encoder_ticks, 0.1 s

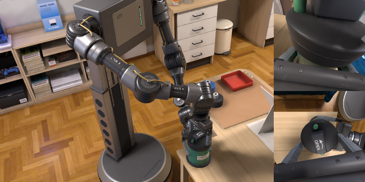R joints 65 2 -82 48 -78 -23 59, 570 -72 899, 0 0 -100, -96 29 0, 104. L joints 25 -3 -65 41 13 6 -149, 574 -74 791, 72 -59 -37, -63 -78 0, 103. Torso joints 906. Base. Camera 1030 -922 1951, -55 56 -62, 76 64 -10
2790,2067,1116,2599,1162,1785,2721,104,2329,2015,1308,2509,2192,2118,350,103,906,0,0,2048

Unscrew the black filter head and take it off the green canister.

2790,2069,1116,2605,1160,1784,2721,64,2329,2015,1307,2511,2193,2117,349,90,905,0,0,2048
